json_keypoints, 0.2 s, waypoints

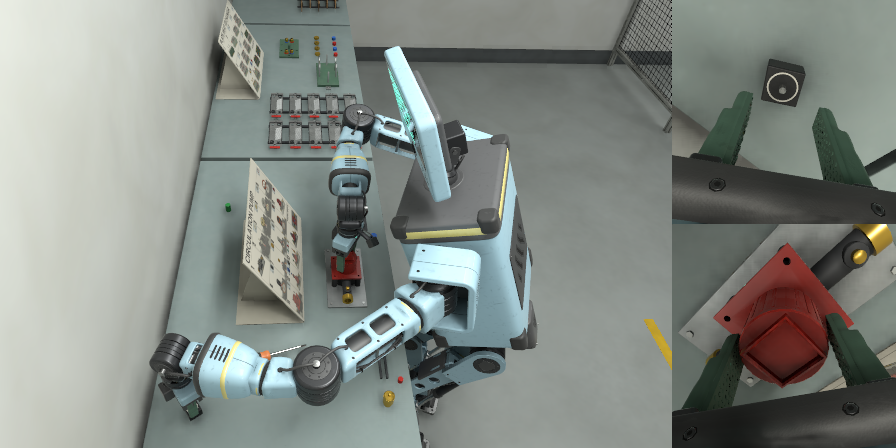R 320 33 85, 0 0 -100, 15 99 0, 65. L 551 573 65, -1 0 -100, -82 57 0, 50. Base. Camera 88 1047 1260, 18 -69 -70, -95 -30 4
{"right": {"points": [320.4, 33.0, 205.4, 313.7, -9.4, 85.5, 326.8, 74.7, 85.2]}, "left": {"points": [551.3, 572.9, 184.5, 522.0, 592.9, 64.7, 579.2, 553.1, 64.3]}, "base": [0.0, 0.0, 0.000]}

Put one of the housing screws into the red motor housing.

{"right": {"points": [320.9, 31.9, 239.4, 314.4, -10.8, 119.6, 327.2, 73.4, 119.2]}, "base": [-0.1, 0.0, 0.000]}
